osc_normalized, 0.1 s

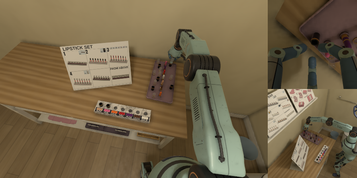R 753 -128 79, 26 -5 -96, -4 100 -6, 27, tips 0 -21 146, 19 11 146, -19 10 146. Base. Head -3 56. Camera 41 207 746, 56 -3 -83, -5 -100 0

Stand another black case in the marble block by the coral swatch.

[0.000, 0.000, -0.037, 0.000, 0.000, 0.000, 0.62, 0.000, 0.000, 0.000, 0.000, 0.000, 0.000, 0.000, 0.000, 0.000, 0.000, 0.000, 0.000, 0.000, 0.000]
